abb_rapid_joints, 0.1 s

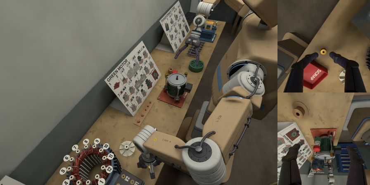R joints 108 45 -112 131 -42 3 1, 312 -115 181, 5 54 -84, -100 9 0, 126, tips 0 -75 146, 0 74 147. L joints 112 85 -137 100 -63 -3 -36, 254 545 36, 0 0 -100, 77 64 0, 30, tips 0 24 146, 0 -23 146. Torso joints 541. Base. Camera 124 745 862, 38 -54 -76, -87 -48 -9
T_ROB_R: MoveAbsJ [107.6,45.2,-112.2,131.0,-41.8,2.7,0.6], vmax, fine, tool0;
T_ROB_R: g_MoveTo 126.1;
T_ROB_R: Set_thumb [0.0,-74.8,145.8];
T_ROB_R: Set_index [0.0,74.1,146.7];
T_ROB_L: MoveAbsJ [111.8,84.5,-137.4,100.3,-63.4,-2.5,-36.2], vmax, fine, tool0;
T_ROB_L: g_MoveTo 30.1;
T_ROB_L: Set_thumb [0.0,24.0,145.9];
T_ROB_L: Set_index [0.0,-22.7,146.5];
Set_torso [541.3];
Set_base [0.0,0.0,0.0];

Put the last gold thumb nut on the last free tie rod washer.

T_ROB_R: g_MoveTo 125.5;
T_ROB_R: Set_thumb [0.0,-74.7,145.8];
T_ROB_R: Set_index [0.0,73.6,146.8];
T_ROB_L: MoveAbsJ [111.8,84.5,-137.3,100.5,-63.4,-2.6,-36.0], vmax, fine, tool0;
T_ROB_L: g_MoveTo 30.2;
T_ROB_L: Set_thumb [0.0,23.3,145.9];
T_ROB_L: Set_index [0.0,-22.8,146.4];
Set_base [0.0,-0.1,0.0];
